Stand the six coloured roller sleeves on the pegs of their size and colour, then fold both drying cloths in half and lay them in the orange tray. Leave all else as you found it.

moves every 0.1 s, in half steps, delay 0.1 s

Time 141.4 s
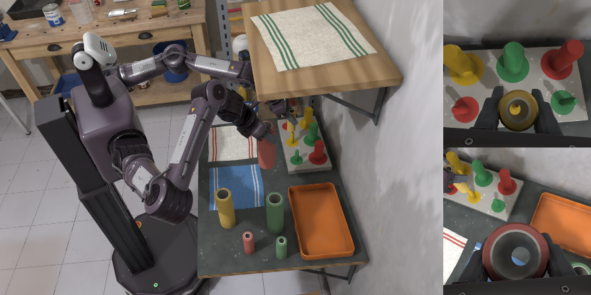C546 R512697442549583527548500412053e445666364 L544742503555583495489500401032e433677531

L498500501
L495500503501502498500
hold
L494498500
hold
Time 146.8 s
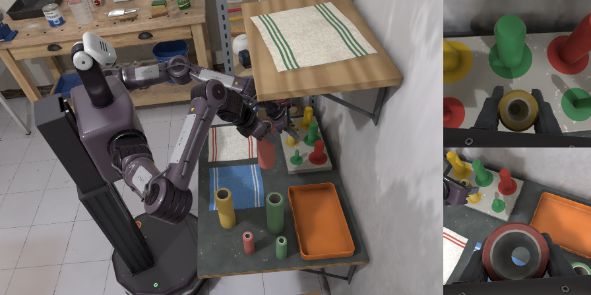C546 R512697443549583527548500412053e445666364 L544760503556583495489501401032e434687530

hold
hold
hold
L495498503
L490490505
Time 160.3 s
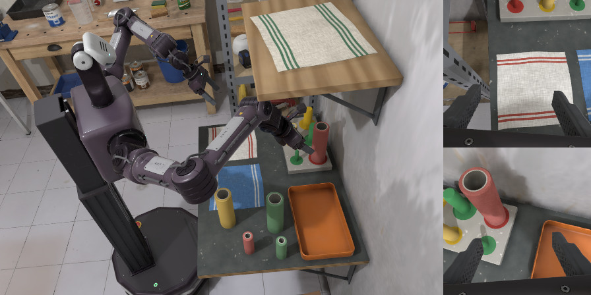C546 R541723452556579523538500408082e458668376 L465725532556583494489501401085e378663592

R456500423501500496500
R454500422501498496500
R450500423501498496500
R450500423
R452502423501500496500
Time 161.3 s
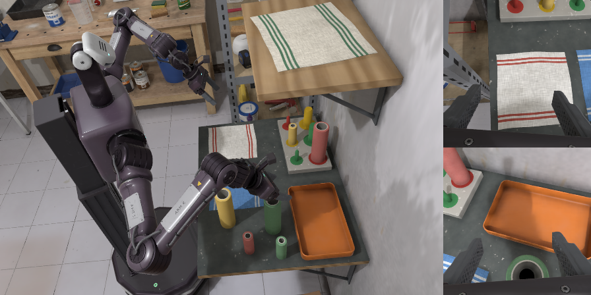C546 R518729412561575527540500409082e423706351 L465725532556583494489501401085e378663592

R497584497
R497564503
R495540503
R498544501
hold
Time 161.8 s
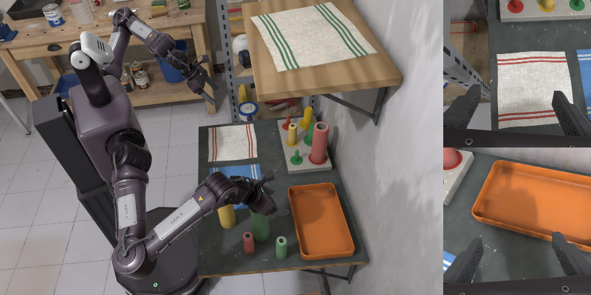C546 R516744411560576526540500408082e417707349 L464725533556582494489501401085e378662592

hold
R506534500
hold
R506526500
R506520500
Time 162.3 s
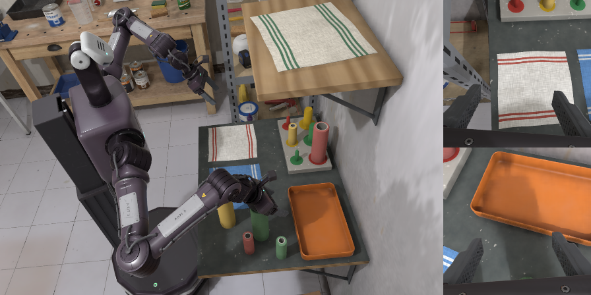C546 R516745410556579525540501408082e419705350 L465725533556583494489501401085e378663592

R506512500e468530501
R506502500
R504490501
R503482503
R501480504
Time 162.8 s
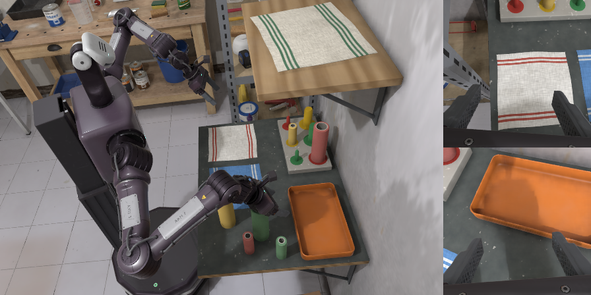C546 R517744410558577526540501408082e418707350 L465725532556583494489501401085e378663592

R497480503
R496476501
R496470499
R496454499501498498500
R492440498500494500500 L498500501
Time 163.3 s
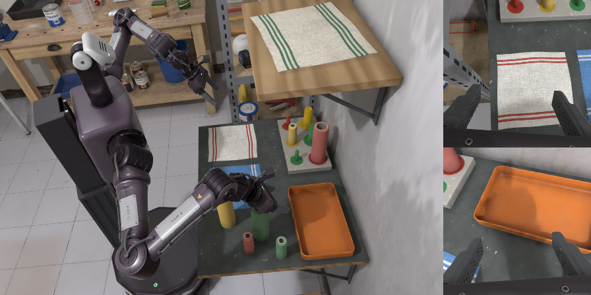C546 R517739410561575527540500408082e417708350 L465725532556583494489501401085e378663592

R475444493500484500500e495486496
R458460486500474500503e471492494
R448478479500468500500e456494493
R448488479500468500500e454494495
R458494486500476500500e468490497
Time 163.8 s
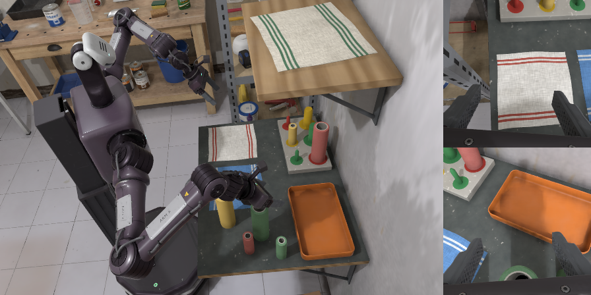C546 R509727407555574538556500417082e412706349 L465725532556583494489501401085e378663592

R475496493500484500500e478492498
R488498499
R494498500500498500500
R496500501
hold
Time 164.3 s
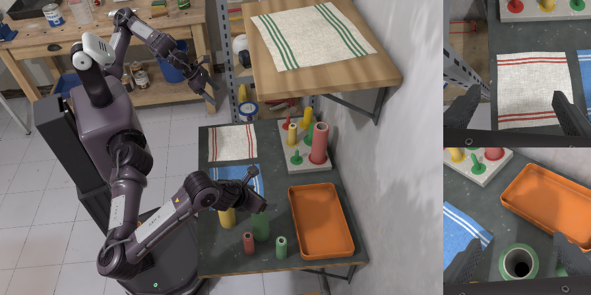C546 R503726405550574545567500425085e406705348 L465725532556583494489501401085e378663592

R498500501
R498510501
R497524503e488490499
R498536501e480486498
R496544501
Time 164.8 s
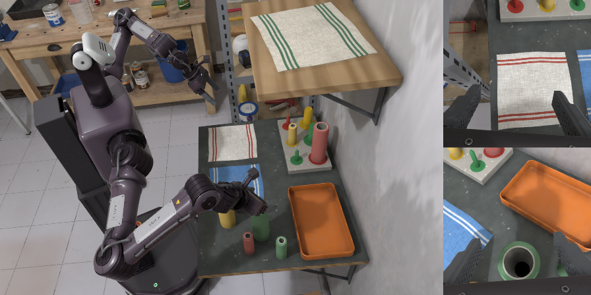C546 R503732405550574545566500425085e403703348 L465725532556583494489501401085e378663592

R496548501
R498550501
R498552501
R496552501e491506502
R496538499
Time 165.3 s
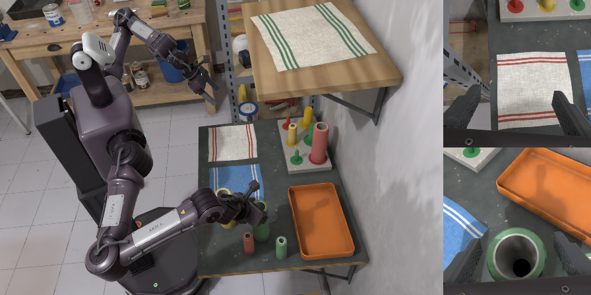C546 R503745405550574545567500425085e399703348 L465725532556583494489501401085e378663592

R496520499
R496508501
hold
R498498501
hold
R498498501500500500494
hold
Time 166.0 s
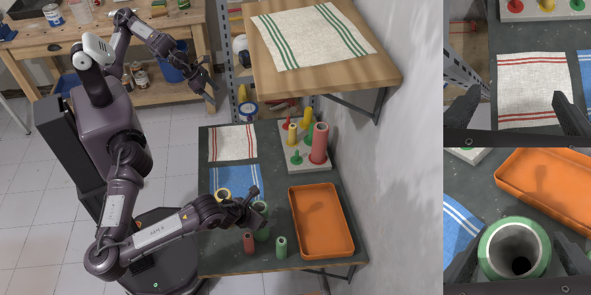C546 R503749405550574545566500425085e398704348 L465725532556583494489501401085e378663592

hold
R498498501500500500494
hold
R498498501500500500494
hold
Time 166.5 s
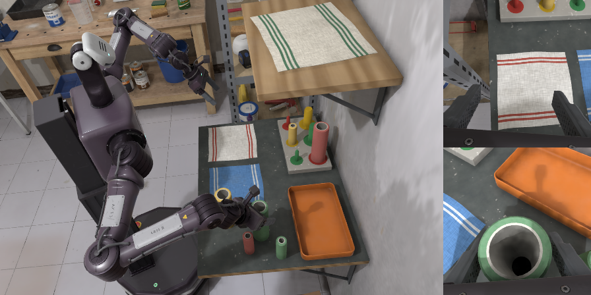C546 R503749405550574545566500425068e398704348 L465725532556583494489501401085e378663592

R498498499500500500494
hold
R496498501498500499494
hold
R498498501500500500494
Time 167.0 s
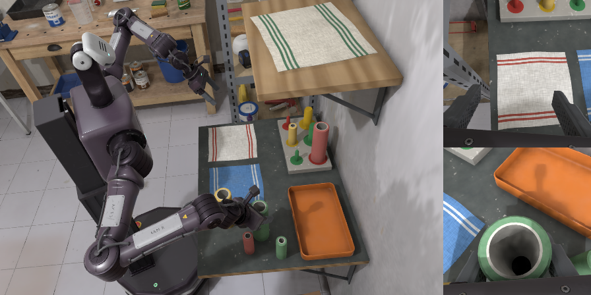C546 R503749405550575544567500425056e398704348 L465725532556583494489501401085e378663592

hold
hold
hold
R498498501501500498494
hold
hold
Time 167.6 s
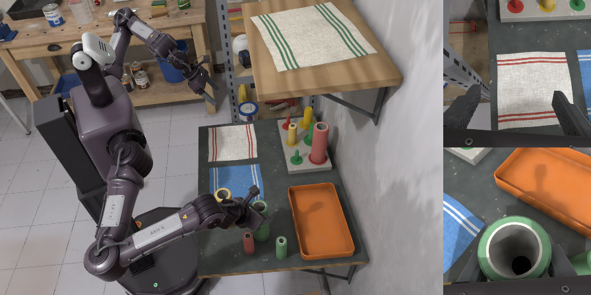C546 R503749405550574544567500425054e398704348 L465725532556583494489501401085e378663592

hold
hold
hold
R499498502
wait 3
R498482501
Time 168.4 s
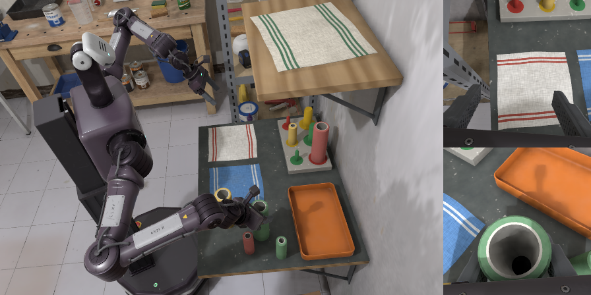C546 R503749405550574544567500425054e398703348 L465725532556583494489501401085e378663592

R498462501
R495438503e517498499
R494418505e523500498
R496412513e534494497
R502418523e543476496
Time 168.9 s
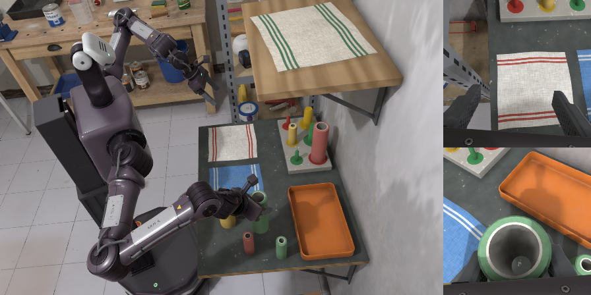C546 R502734405550574544566500425054e400703348 L465725532556583494489501401085e378663592

R510436543500502500500e551466496
R518456561500504500500e565472500
R522470573500504500500
R526480576501504498500
R525486578501504498500
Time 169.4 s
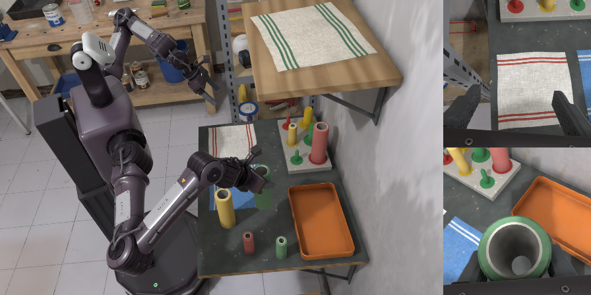C546 R507721420551575543564500424054e415697348 L465725532556583494489501401085e378663592

R525488580500504500500
R523490580500504500500
R521490579501504498500
R521492579501504498500
R523494578500504500500
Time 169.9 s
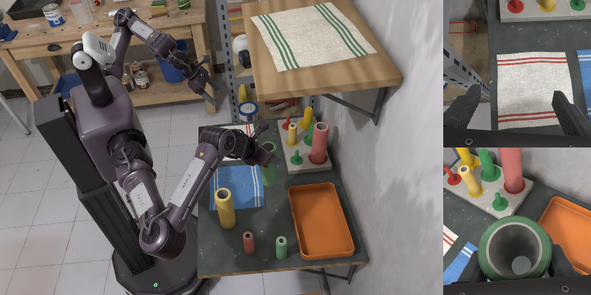C546 R515719444553574541561500421054e441690357 L465725532556583494489501401085e378663592

R525492578500504500500
R526490581500504500500e574472559
R526488583501504498500
R524484582499504498500
R519488578498504499500
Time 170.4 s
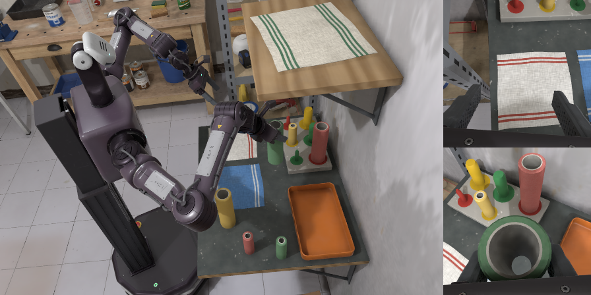C546 R522717464554574539558500419054e457685369 L465725532556583494489501401085e378663592

R519486576500504500500
R521488577501504498500
R523490578501504498500
R526490576500504500500
R531490574500504500500e529480579
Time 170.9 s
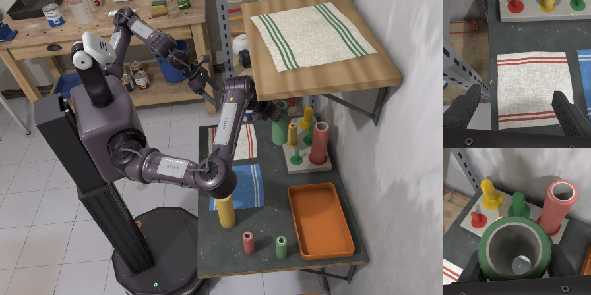C546 R529714486556575536555500417054e471679389 L465725532556583494489501401085e378663592

R541490566501504498500e522480575
R551490554501506498500
R560490543502506499500
R569494535502504499500
R576498524501504498500
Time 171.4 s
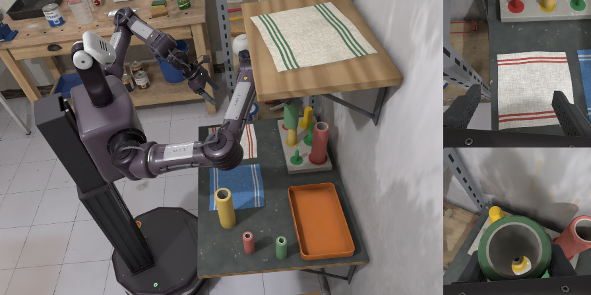C546 R543713502557575534551500414054e477675409 L465725533556583494489501401085e378663592

R580502517501504498500
R581508515501504498500
R575516516
R550522508501502498500
R523524500
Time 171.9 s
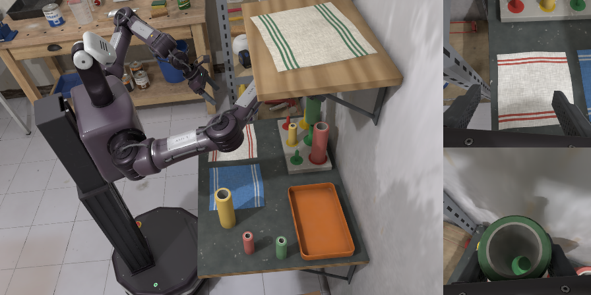C546 R564716508558575532548500413054e478675427 L465725533556583494489501401085e378662592

R507514496
hold
hold
hold
hold
hold
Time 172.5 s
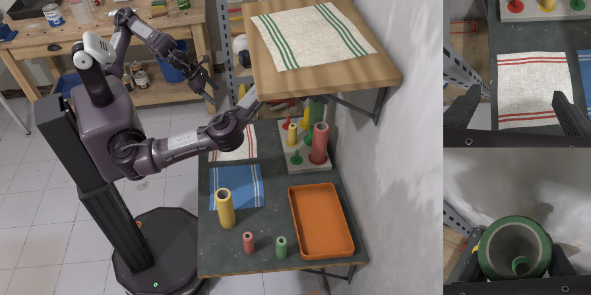C546 R566719508559574532548500412054e478677429 L465725533556583494489501401085e378663592

hold
R495498496
hold
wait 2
R495498494
R490500493
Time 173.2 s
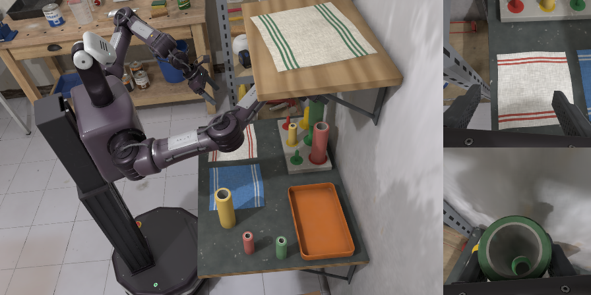C546 R566719508559574532548500412054e478677428 L465725533556583494489501401085e378663592

R488500490
R490502493
R495506496
R498508499
R499510498
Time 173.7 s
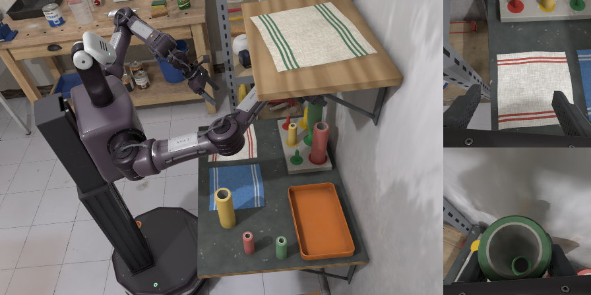C546 R565720506559574532548500412054e478677425 L465725532556583494489501401085e378663592

R497510497
R497508497
R496508499
R496510499
R496510499
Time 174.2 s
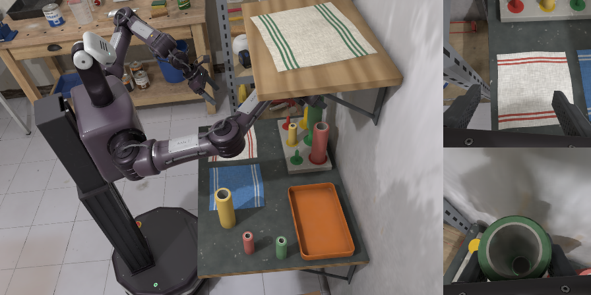C546 R565723506559574532548500412054e479679425 L465725532556583494489501401085e378663592

R497510497499500502500
R497510497
R497510497
R497510497
R497510497
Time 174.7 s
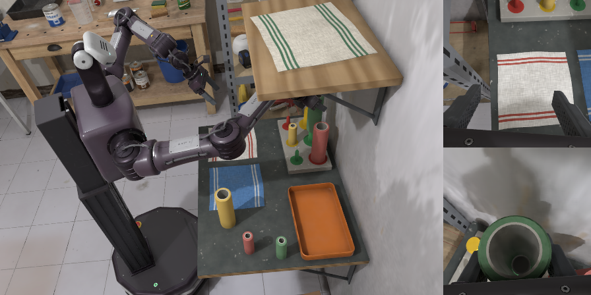C546 R565726506559574532548500412054e479681424 L465725533556583494489501401085e378663592

R497510497
R497510497
R496510499
R494510498
R495510496
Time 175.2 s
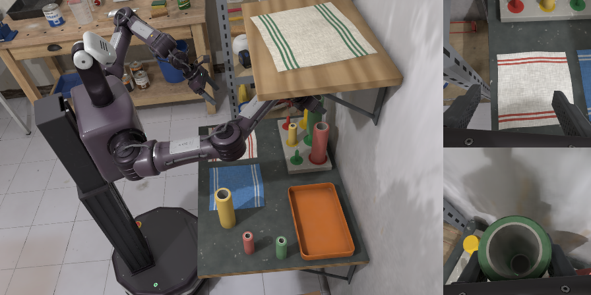C546 R565730506559574532548500412054e479682424 L465725533556583494489501401085e378663592

R497510497
R497508497
R495508496
R495510496
R497510497
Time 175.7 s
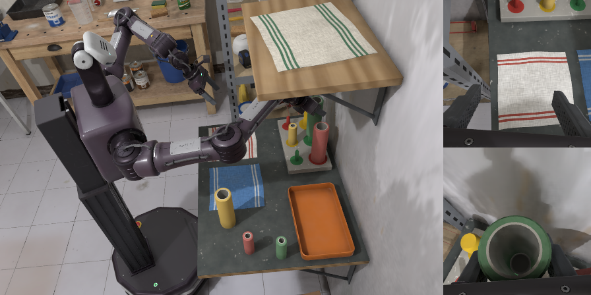C546 R565732506559574533548500412054e479684423 L465725533556583494489501401085e378663592

R497510497
R495508496
R495508496
R495510496
R495510496
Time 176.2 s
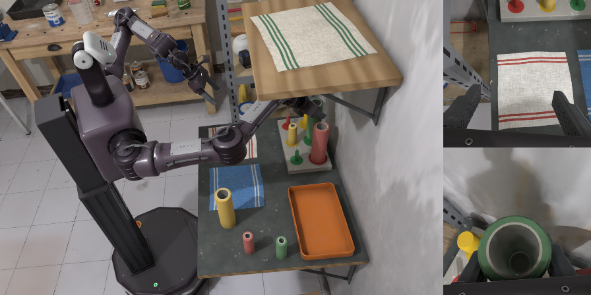C546 R565736506559574533548500412054e480685423 L465725533556583494489501401085e378663592

R495510496
R495510496
R495510496
R495510496
R495510496
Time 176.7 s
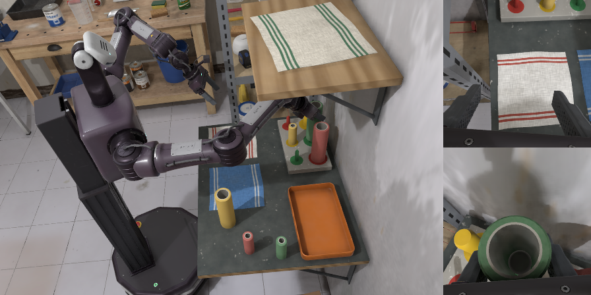C546 R565738506559574533548500412054e480686422 L465725533556583494489501401085e378663592

R495510496
R497510497
R497510497
R497510497
R496510499
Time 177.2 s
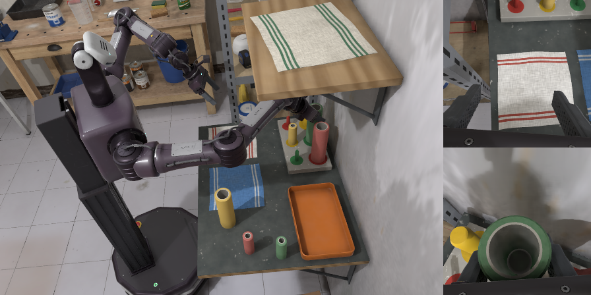C546 R565742506559574532548500412054e480688423 L465725533556583494489501401085e378663592

R496510499
R496506499
hold
hold
R498498499
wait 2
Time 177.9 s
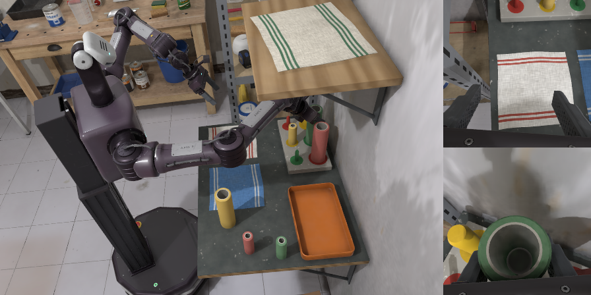C546 R565743507559574532548500412054e480689423 L465725532556583494489501401085e378663592

hold
R497498497501500498518
hold
hold
hold
hold
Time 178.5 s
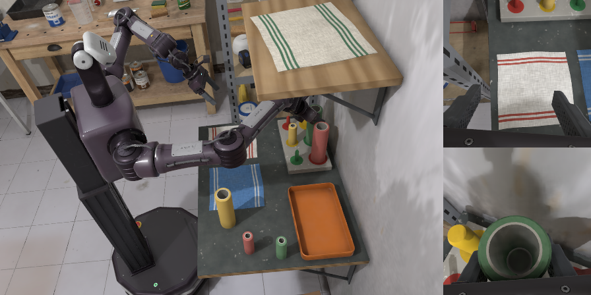C546 R565743507559574532548500412054e480689423 L465725533556583494489501401085e378663592

R498498499
hold
hold
hold
R490482497
R481464492
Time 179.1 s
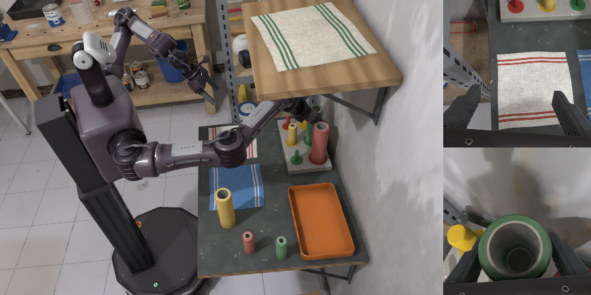C546 R565743506559574532548500412072e480689423 L465725533556583494489501401085e378663592

R470436487
R463416485
R454418478499500502500
R447434468
R438456455
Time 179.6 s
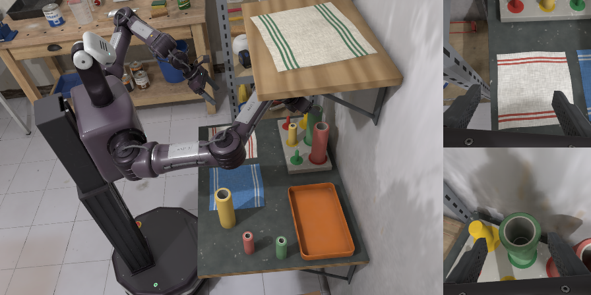C546 R555725502559574532548500412072e479682416 L465725532556583494489501401085e378663592

R431476442
R429486436
R428488433
R433492430
R438496428
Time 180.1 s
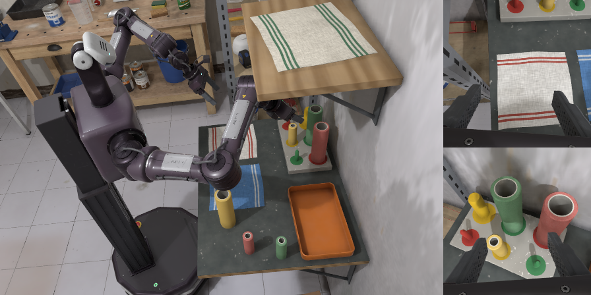C546 R537719486559574532548500412072e475681397 L465725532556583494489501401085e378663592

R443502423499502504500e464506429
R449506416499504504500e459504432
R454506414499506504500
R459506411496506505500
R464504410496504505500
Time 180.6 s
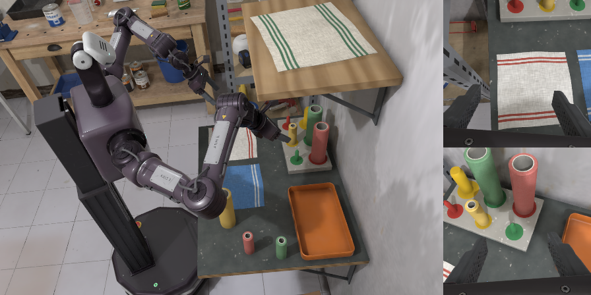C546 R524720464558576530545500411072e464683376 L465725532556583494489501401085e378663592

R466506411498504506500
R465506413499506504500
R463508412499506504500
R461508414498504506500
R459508413496504505500
